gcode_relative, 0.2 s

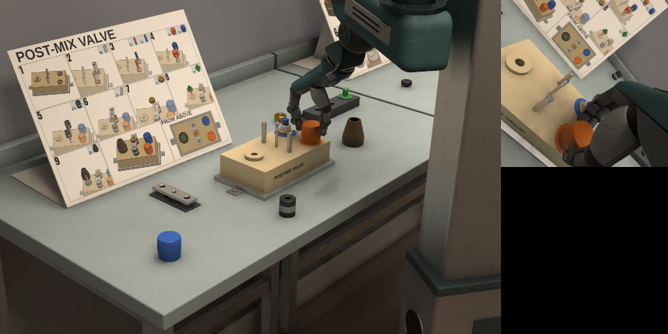R 373 160 91, 1 -11 -99, 83 55 -6, 40, tips 15 20 124, 21 74 126, 4 76 125. Base. Camera -1076 645 731, 87 -22 -43, -24 -97 1

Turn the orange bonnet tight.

G91 G1 X-0.7 Y1.5 Z-0.5 A-8.0 B-9.2 C15.9 S28.3
M100 (thumb) 0.5 8.6 -1.5
M100 (index) 0.1 -6.3 -0.9
M100 (middle) -0.1 -1.7 -1.0
